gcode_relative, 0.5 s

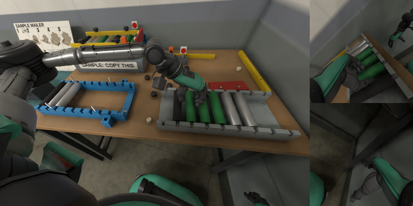R 225 -289 603, 0 0 -100, 100 0 0, 96, tips 15 -12 123, 21 106 124, 4 106 125, -13 107 122, -28 104 102. L 433 39 916, 2 -9 -100, -28 96 -9, 32, tips 15 -23 124, 21 -71 125, 4 -70 126, -12 -71 122, -28 -72 109. Base. Head 24 42. Camera 151 34 1243, 55 30 -78, 40 -91 -7

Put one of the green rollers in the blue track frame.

T2 G91 G1 X-0.2 Y0.7 Z-7.5
